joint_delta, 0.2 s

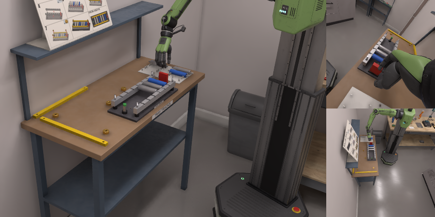R joints -61 88 73 33 77, 269 -557 118, -12 10 -99, 95 30 -9, 34, tips 15 22 125, 21 71 126, 4 71 126, -12 71 122. Torso joints 901. Base. Camera 1721 820 964, -63 -60 -49, -71 70 5

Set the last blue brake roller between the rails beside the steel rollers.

R498428465532430500t500500500i500500500m500500500r500500500 B500500500
